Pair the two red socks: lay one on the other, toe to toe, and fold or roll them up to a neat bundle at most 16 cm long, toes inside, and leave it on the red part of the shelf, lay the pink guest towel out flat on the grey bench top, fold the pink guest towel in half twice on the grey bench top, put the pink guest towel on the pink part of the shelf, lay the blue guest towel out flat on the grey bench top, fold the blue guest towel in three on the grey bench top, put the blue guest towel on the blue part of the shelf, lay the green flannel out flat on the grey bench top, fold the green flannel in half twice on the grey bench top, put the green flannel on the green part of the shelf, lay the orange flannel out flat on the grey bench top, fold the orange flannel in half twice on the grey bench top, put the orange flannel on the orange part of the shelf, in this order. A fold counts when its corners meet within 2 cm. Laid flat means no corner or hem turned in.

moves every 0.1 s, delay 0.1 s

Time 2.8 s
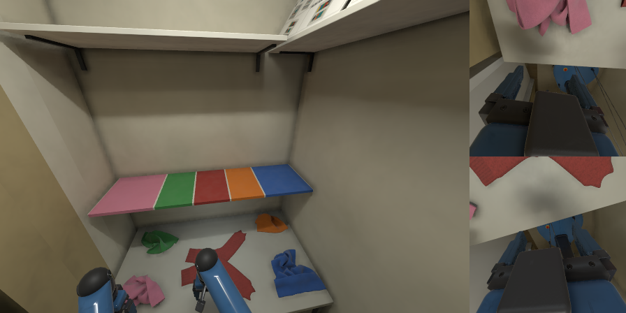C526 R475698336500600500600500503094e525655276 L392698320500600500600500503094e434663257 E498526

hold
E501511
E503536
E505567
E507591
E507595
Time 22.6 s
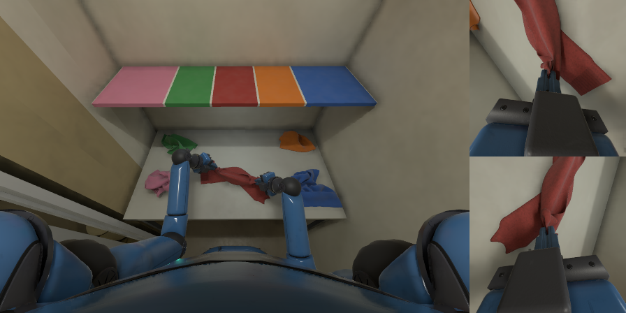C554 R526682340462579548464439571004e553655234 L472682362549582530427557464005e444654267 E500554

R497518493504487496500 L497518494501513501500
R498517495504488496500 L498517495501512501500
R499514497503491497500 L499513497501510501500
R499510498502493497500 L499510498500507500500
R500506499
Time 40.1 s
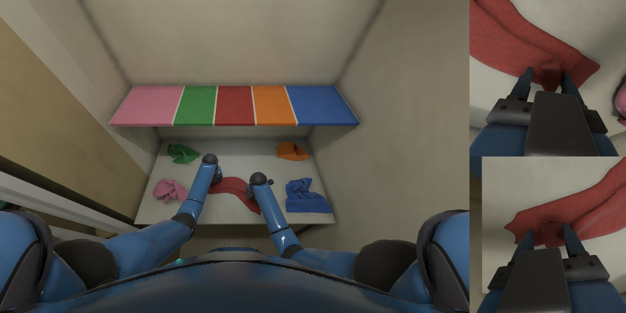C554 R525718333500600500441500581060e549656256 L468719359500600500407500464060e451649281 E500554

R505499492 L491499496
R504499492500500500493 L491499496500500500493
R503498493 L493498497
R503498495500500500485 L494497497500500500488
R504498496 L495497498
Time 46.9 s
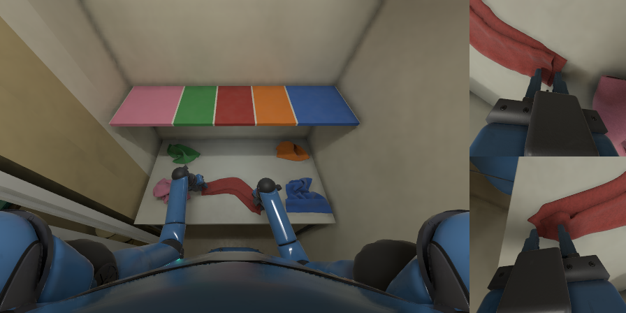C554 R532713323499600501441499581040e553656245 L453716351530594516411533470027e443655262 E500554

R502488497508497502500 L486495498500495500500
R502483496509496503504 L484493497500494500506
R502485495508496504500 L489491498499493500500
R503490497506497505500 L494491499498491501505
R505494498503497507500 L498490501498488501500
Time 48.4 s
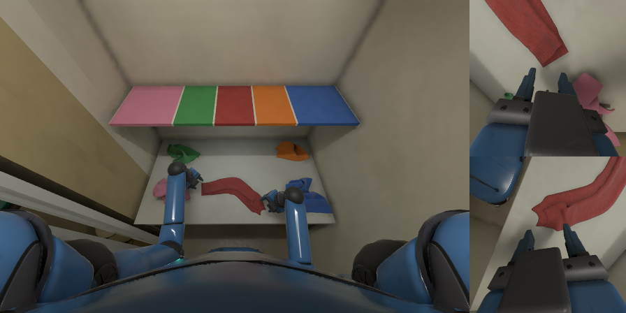C554 R539704321470594518437467571060e551655230 L447704351517597519437526427048e443655260 E500554

hold
hold
L500500500500500500506
L500500500500500500496
hold
L500499500
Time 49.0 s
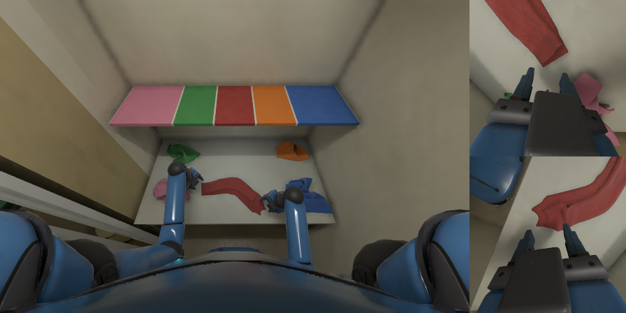C554 R539704321471594518437467571060e551655230 L447704351517597520437526427054e443655260 E500554

L500499500500500500507
hold
hold
R499500500 L502500501499497500500
R498500501499500499500 L503500501499493499500
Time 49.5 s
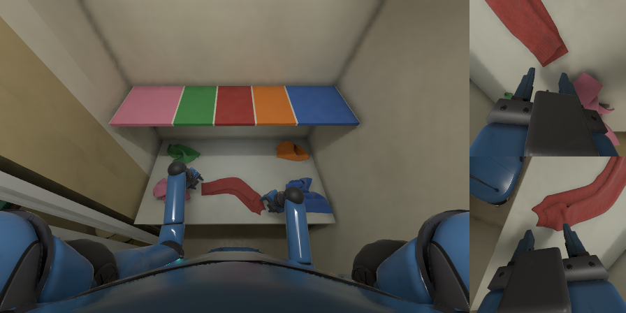C554 R539704321471594518437467571060e551655231 L447704351517597519438525426051e443655261 E500554

R497500502 L505500501498489499500
R496499502499499498500 L507500500498486498500
R495499502 L508500500497484498500
R495500503500500498500 L507500500497483498504
R495500503500500498500 L507500500497483498500
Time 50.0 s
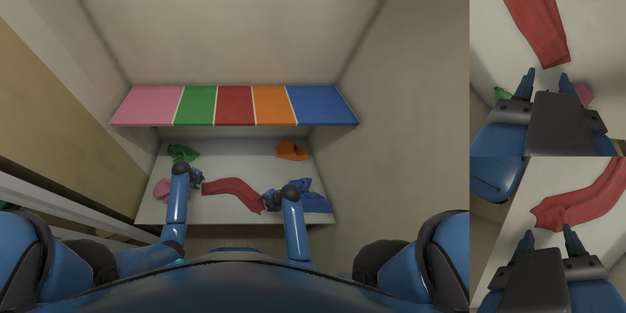C554 R536704322474595516436470571060e552655233 L451704352515597519461523411051e444655261 E500554

R496500503499500498500 L507500500497483498500
R496500502499500498500 L507500501497482498497
R495500502499499498500 L507500501497482498500
R495500502499499498500 L506500500497483497500
R495500502499500498500 L506500499497483497500
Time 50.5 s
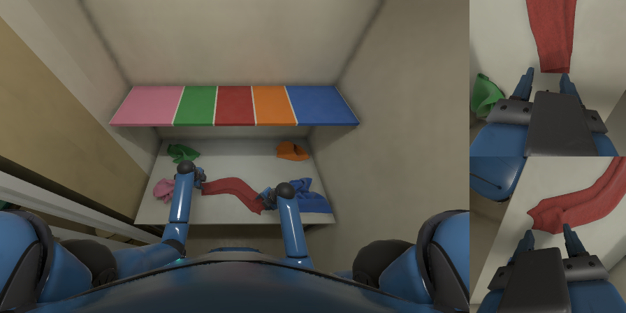C554 R534704323477596514434474571060e553656235 L454705352512598518494519402052e445655262 E500554

R495500502500500498500 L506500500497482498500
R496500501500500498500 L505501501497482498500
R497501501499500498500 L505501500497483498500
R497501502499499498500 L506501499497483498500
R497501502499499498500 L505500500497483498505
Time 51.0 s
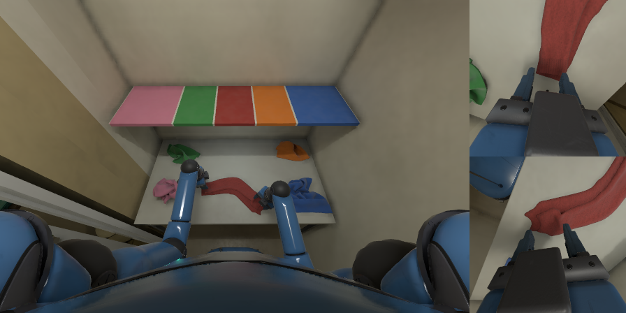C554 R532705324481597513433477571060e553656238 L457705352510598516528513405052e445655263 E500554

R497501501499500498500 L504500500497482498503
R497501501499500498500 L504501500497482498500
R498501501500500497500 L503501499497483498500
R498501501500500497500 L503501499497483497500
R498501500499499498500 L502501500497483497500
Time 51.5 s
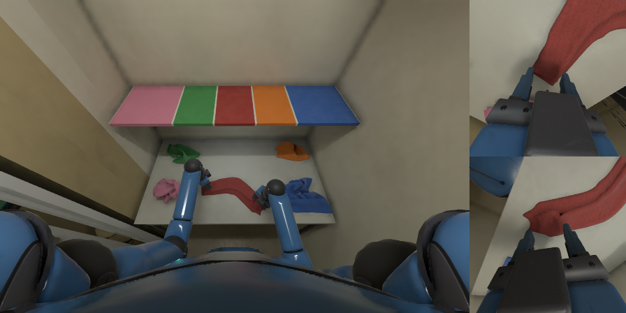C554 R530705325486598512432482571060e553656240 L459706352510599514558506419055e446655264 E500554

R498501500499499498500 L502501500497483498500
R499501501499500498500 L502502500497482498504
R499502501499500498500 L501502500497482498500
L501501500497483498500
R500501500499500498500 L500501500497483498500
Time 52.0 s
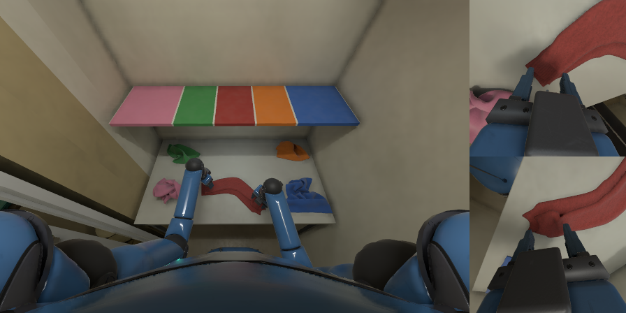C554 R529706325489599510431485570060e553656241 L460706352509599511582499443056e446654266 E500554

R500502500499500498500 L500502500497482499503
R500504500499500498500 L500503500496482500497
R500505500499500498500 L500504500496483500500
R500505500498500499500 L501505499497483500500
R500505500498500499500 L501506499497483500500
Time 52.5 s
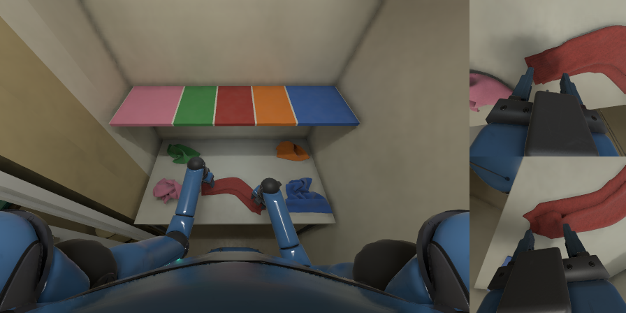C554 R530709325492599507430489571060e553656243 L460709352507599508596496473056e447654268 E500554

R500506499499500498500 L500507500496482500500
R500507499499500498500 L500508500496482500500
R500508500498500499500 L500508499497483500500
R500509500498500499500 L500508499497483500500
R500509500 L500508500497486500500
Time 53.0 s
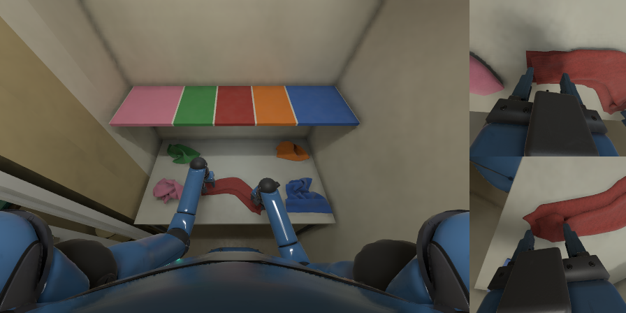C554 R530713325495600504430494571060e552656245 L460713351505600503600495507056e447653271 E500554

R500508500499500499500 L500509500498491499500
R500508500 L499510500499496499500
R500510500 L499510500500499500500
R500510500 L500509500
R500509500 L501509500
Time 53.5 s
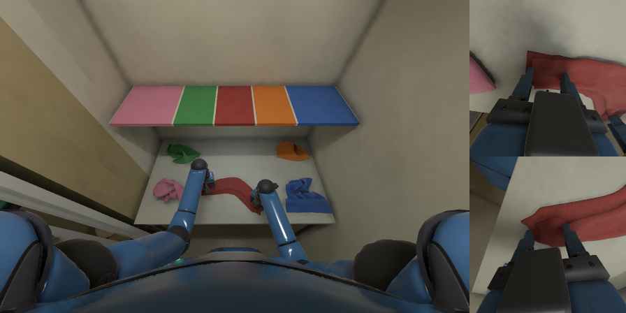C554 R530718325496600503430495571060e552656246 L460718351505600501599495516056e447653272 E500554

R500508500 L500508500
R499506500 L500505500
R499504500 L500504499
hold
L500504500
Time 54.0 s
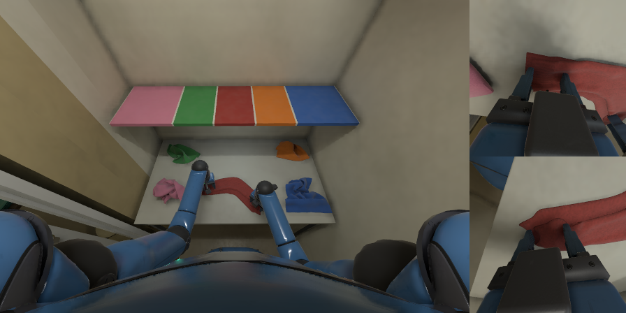C554 R529720326496600504430495571060e552656247 L460720352505600502599495516056e447653273 E500554

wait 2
R499502501500500500493 L502504500500500499494
R498502502500500500486 L503504500500500499490
R497502503 L504504500499500499490
R497502503500500501483 L504504500499500499490
R497502503 L504504500500500499490
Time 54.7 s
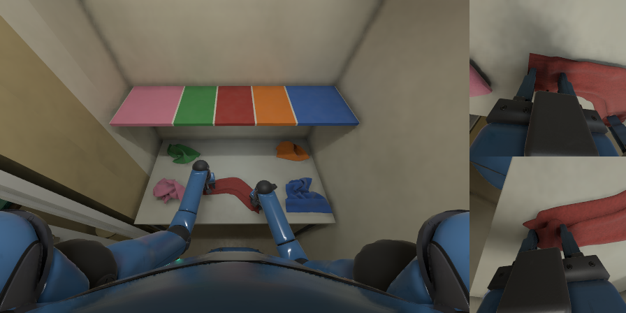C554 R529720327496600504430495571040e552656248 L461720352504600501599495516046e448653273 E500554

R498502502500500500494 L504504500500500499490
R497502502 L504504500500500499490
R497502502500500500492 L504503500500500499490
R497502503 L504503500499500499490
R498502502499500500493 L504504500499500499490
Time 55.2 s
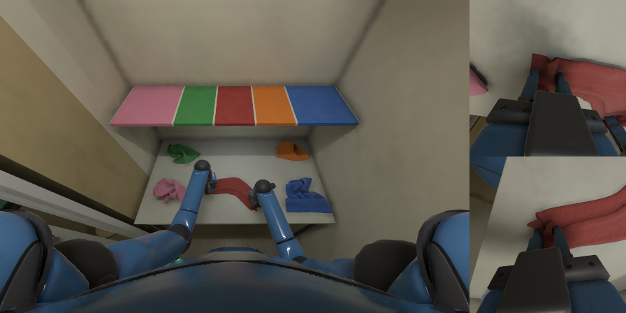C554 R527720328496600504430494571025e551656249 L463720353504600502599495516037e448652274 E500554

R498502503 L504503500500500499490
R498502503500500500493 L504503500
R497502503 L504503500
R498502502499500499495 L504503500499501499490
R498502502 L504503500499501500490
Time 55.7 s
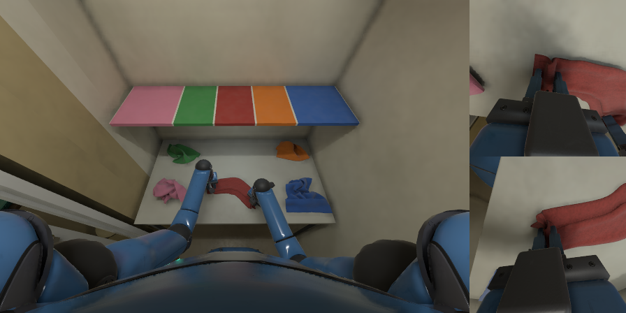C554 R526720329496600504430494571007e551656251 L465720353505600502599495516022e449652274 E500554

R498502502 L503503500500500500490
R498502502 L502503500500500499491
hold
L500503499499500500497
hold
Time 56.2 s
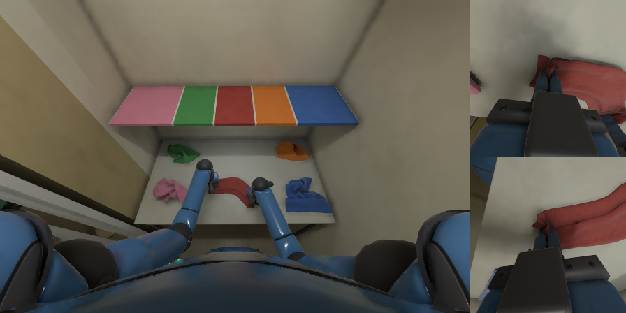C554 R525720330497600504430495571007e551656252 L466720353505600502599494516007e449652274 E500554

L500503500500500500500
hold
hold
R499499501500499500500 L500503499500500498500
R497495502 L500502499500500496500
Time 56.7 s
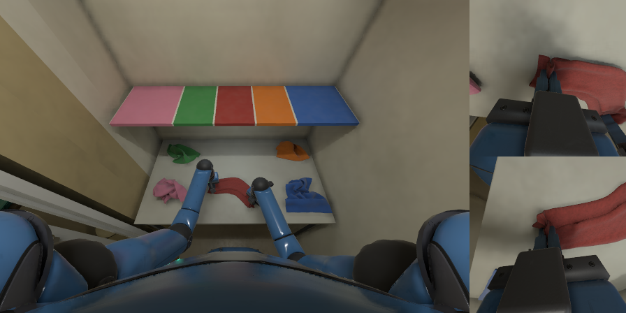C554 R525720330497600504430495571007e551656252 L466720353505600502599494516007e449652274 E500554

R495490503500498500500 L499501500500500493500
R494486504500497500500 L499500500501500491500
R494486504500497500500 L500499499502500490500
R493487505500498500500 L500499499502500489500
R492489506499497499500 L500499499502500489500
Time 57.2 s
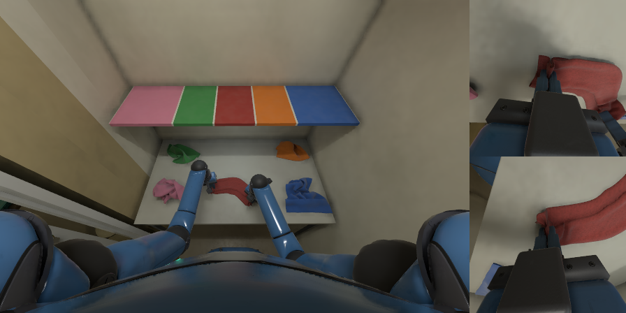C554 R522714331496600504427495568007e550656254 L466719353520598504597480515007e446653271 E500554

R491491507499496498500 L500499499502500490500
R489492509498495497500 L500499500502500490500
R489492510498495497500 L500499500501500490500
R488492511498495497500 L500499500501500490500
R488494510498495497500 L500499500502500490500
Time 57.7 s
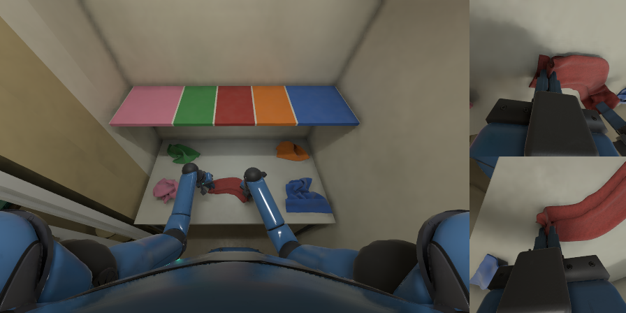C554 R517709336501600501422500562007e546655262 L466719352538592506591461515007e444654269 E500554

R488495511498495496500 L500500500502500491500
R488497511498494496500 L500500500502500491500
R488499511497494496500 L500500500501500493500
R487501510497495495500 L500501500500500496500
R487502511497495495500
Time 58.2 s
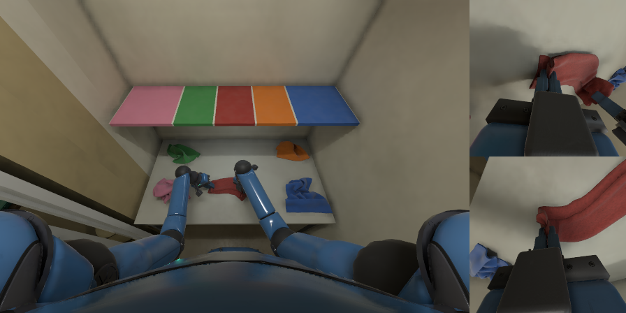C554 R510708342509600496416509553007e539651273 L466719353552585509584448513007e442654269 E500554

R487504512497495495500
R487504512498495495500
R487504511498495494500
R488505509497495494500
R489506508497495494500
